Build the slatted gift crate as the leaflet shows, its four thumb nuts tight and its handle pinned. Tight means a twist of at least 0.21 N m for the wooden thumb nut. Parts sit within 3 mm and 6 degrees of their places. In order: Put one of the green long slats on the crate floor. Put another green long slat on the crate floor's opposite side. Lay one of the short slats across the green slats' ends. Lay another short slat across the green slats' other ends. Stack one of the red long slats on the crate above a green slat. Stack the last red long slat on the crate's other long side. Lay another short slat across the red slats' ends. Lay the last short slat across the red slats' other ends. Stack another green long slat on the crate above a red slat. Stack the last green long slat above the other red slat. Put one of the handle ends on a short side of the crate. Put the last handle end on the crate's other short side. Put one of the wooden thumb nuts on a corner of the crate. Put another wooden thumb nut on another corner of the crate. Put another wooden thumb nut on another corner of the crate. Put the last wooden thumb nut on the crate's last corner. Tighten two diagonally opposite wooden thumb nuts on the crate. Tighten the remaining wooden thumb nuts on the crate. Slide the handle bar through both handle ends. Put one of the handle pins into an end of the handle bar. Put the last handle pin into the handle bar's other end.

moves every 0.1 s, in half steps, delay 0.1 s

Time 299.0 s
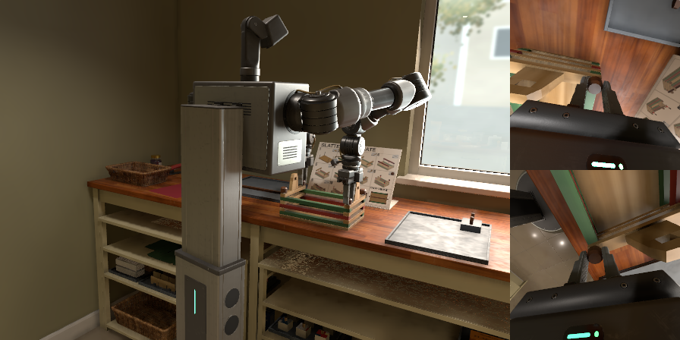C511 R589600618500600500567500574026e625495584 L554600694500600500555500583027e499507707

R500500500500548500500 L502500501500548500500
R500500500500594500500e502504496 L502500501500594500500e509476493
R500500500500622500500 L500500500500622500500
R500500500500630500500 L500502500500630500500
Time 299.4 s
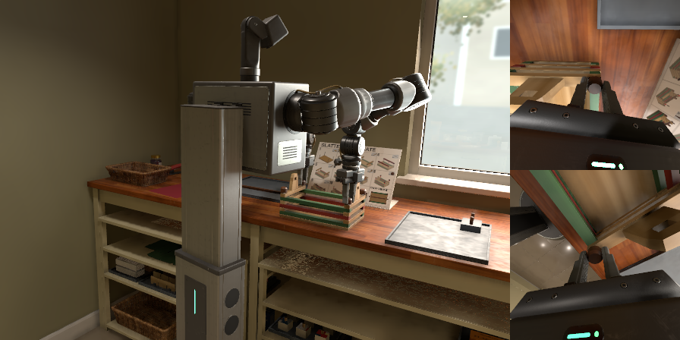C511 R589600618500600500585500552026e625496584 L554600694500600500577500564027e500505707

R500500500500630500500 L500502500500630500500e512470488
R500500500500632500500 L498502499500632500500
R500500500500632500500e500506500 L498502499500632500500
R500500500500630500500 L496502498500630500500
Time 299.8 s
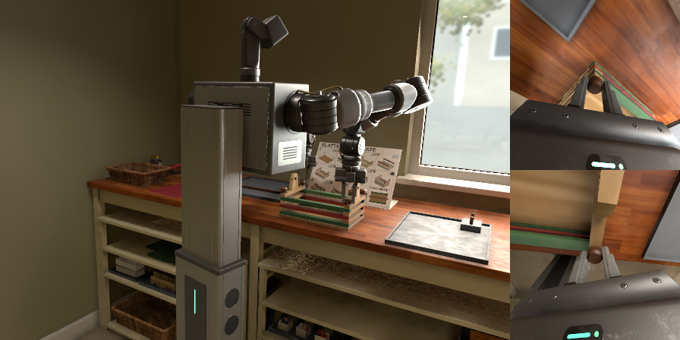C511 R589600618500600500595500469026e626498583 L554600694500600500598500482027e502499705

R500500500500632500500 L496502498500632500500e505486493
R500500500500632500500 L496502498502630501500e503498497
R501500498500630500500 L496502498502630501500e500500500
R501500498500630500500 L496502500500632500500e499506502
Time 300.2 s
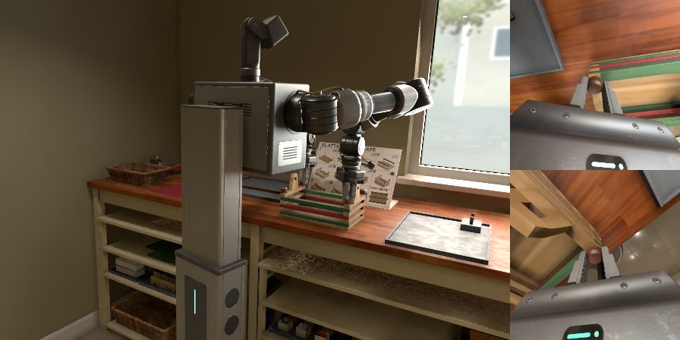C511 R589600619500600500537500407026e627499583 L554600694500600500550500413027e503496703

R501500498500630500500 L496500500499632502500e500500500
R501500498500632500500 L496500500501630503500e499504502
R501500498500632500500 L495500502502630501500
R503500499500630500500 L495502502500630500500e500500500
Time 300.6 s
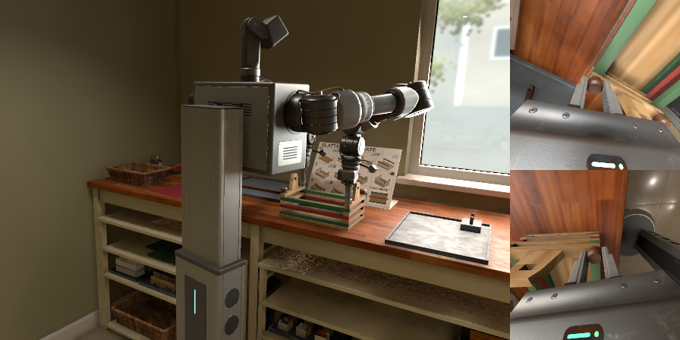C511 R589600619500600500463500407026e627501582 L554600693500600500476500403027e503496703

R503500499500632500500 L495502502500630500500e500500500
R503500499500630500500 L497502503502630501500e499506502
R501500498500632500500 L497502503502630501500
R501500498500622500515e501508498 L497500503502622501515
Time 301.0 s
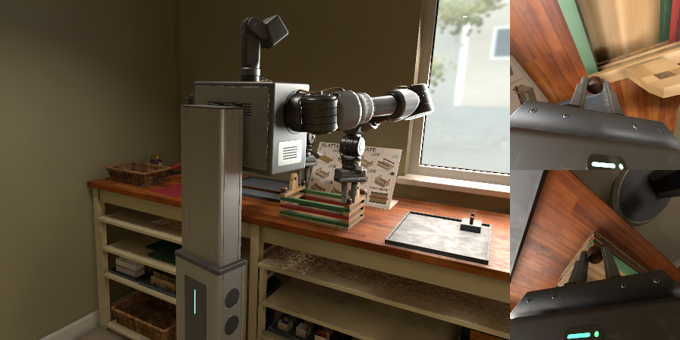C511 R589600619500600500402500480026e628503582 L554600693500600500406500466027e503495703

R501500498500582500509 L497500503500580500508
L498500504500538500500
R498498499499508502500
R498500499499492502500 L500500500500492500500
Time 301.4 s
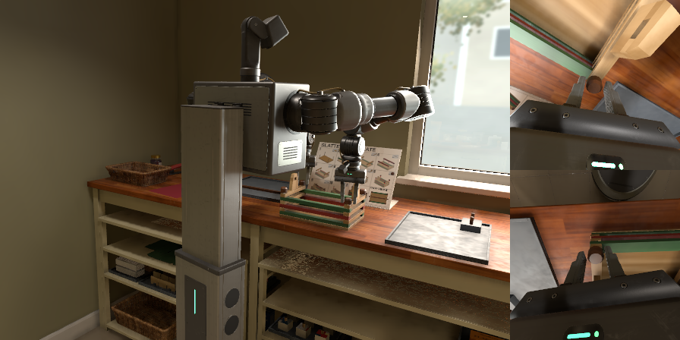C511 R589600618500600500407500537035e628504581 L554600694500600500403500523035e504493702

R500500500500450500500 L500500500500450500500
R500500500500404500500e499490502 L500500500500404500500
R500500500500374500500 L500502500500374500500
R500500500500368500500 L499502502500368500500
